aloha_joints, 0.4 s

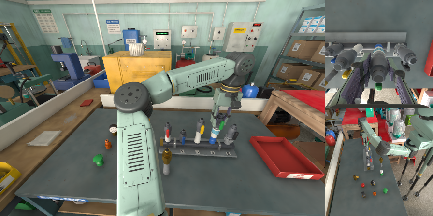R joints -21 115 77 91 64 101 108, 662 -244 183, 0 0 -100, -5 -100 0, 33. Torso joints 614. Base. Camera 246 2 515, 84 1 -54, 2 -100 0
[-0.373, 2.008, 1.344, 1.583, 1.123, 1.769, 1.881, 0.28, 0.614, 0.000, 0.000, 0.000]

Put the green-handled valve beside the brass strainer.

[-0.373, 2.011, 1.339, 1.579, 1.117, 1.774, 1.882, 0.19, 0.614, 0.000, 0.000, 0.000]
